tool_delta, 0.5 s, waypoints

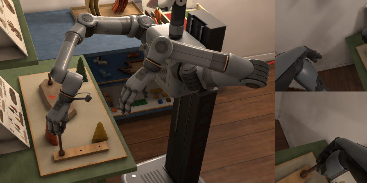R -264 1136 1236, 0 100 -1, -62 -1 -79, 1, tips 17 39 123, 24 56 125, 6 57 124, -13 41 63. L 32 880 1131, 0 100 0, 72 0 69, 96, tips 17 13 122, 29 -106 123, 6 -107 125, -18 -107 121. Camera 1297, 3 59 80, 100 -5 0

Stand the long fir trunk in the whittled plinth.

R500500490501499500499t502517494i499492497m500492496r500501494 L500500500500500502500
